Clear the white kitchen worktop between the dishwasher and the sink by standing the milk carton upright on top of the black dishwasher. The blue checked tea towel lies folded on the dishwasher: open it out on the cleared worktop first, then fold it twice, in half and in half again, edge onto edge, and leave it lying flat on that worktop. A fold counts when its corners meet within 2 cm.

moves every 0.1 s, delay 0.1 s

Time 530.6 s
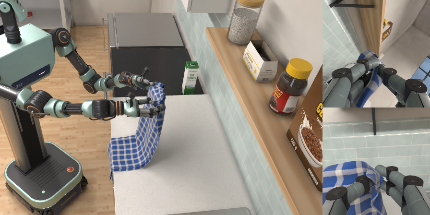C543 R519728491599500515515500401000t500492646i512506648m488505647e389750507 L513734534555456429427433484000t500508646i512497648m488496646e428804616

R498524500 L501523501505503504500
R498523500 L500522501504500503500
R498522500 L499521501502498502500
R497521500 L499521500501497501500
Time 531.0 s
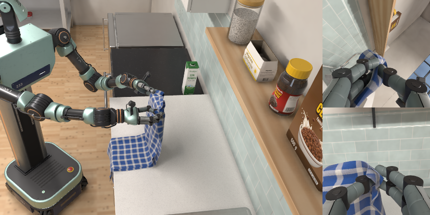C543 R520739491599500515515500401000t500492646i512506648m488505647e388755508 L514745534555465424430431481000t500508646i512497648m488496646e427805621

R497519500 L499520500500496500500
R497518500 L499518500500496500500
R497515500 L499515500500496500500
R497511500 L499510500
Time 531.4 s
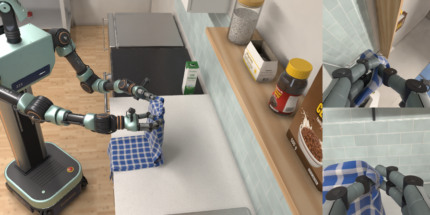C543 R520748491599500515515500401000t500492646i512506648m488505647e387759509 L515755534559466427432430477000t500508646i512497648m488496646e422808621

R497505500 L499505500500499500500
R497501500 L498503500
R497499501
hold
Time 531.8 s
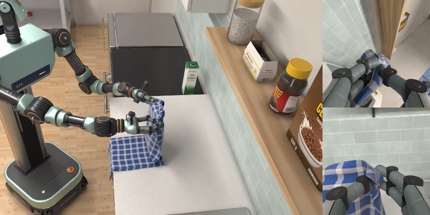C543 R520752490599500515515500401000t500492646i512506648m488505647e387760509 L515758534561466428433430476000t500508646i512497648m488496646e420809620

hold
hold
hold
hold
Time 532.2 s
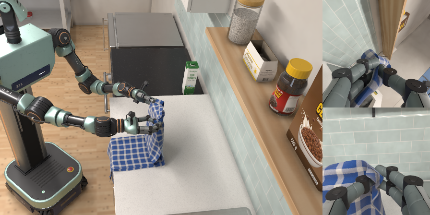C543 R520752491599500515515500401000t500492646i512506648m488505647e387760509 L515759534561466428433430476000t500508646i512497648m488496646e420809620

R496497501
hold
hold
R497499500
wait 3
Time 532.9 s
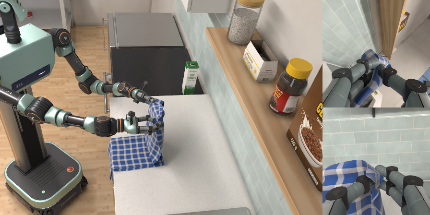C543 R520752491599500515515500401000t500492646i512506648m488505647e387760509 L515759534561466428433430476000t500508646i512497648m488496646e420809620

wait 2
R497496500 L498496501
R497493500 L498493500
R496489500 L497488500
R496486501 L496486500
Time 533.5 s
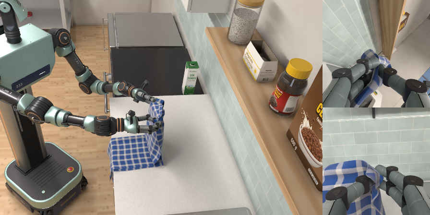C543 R520751490599500515515500401000t500492646i512506648m488505647e387760509 L515757534561466428433430476000t500508646i512497648m488496646e420809620

R496484501 L496484500
R497485501 L497485500
R497489500 L497488500
R497492500 L497492500
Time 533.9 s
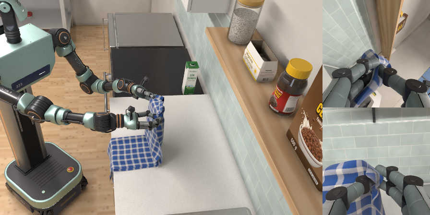C543 R519745491599500515515500401000t500492646i512506648m488505647e387758509 L514751534561466428433430476000t500508646i512497648m488496646e422808619

hold
L498497501
L498498501
hold
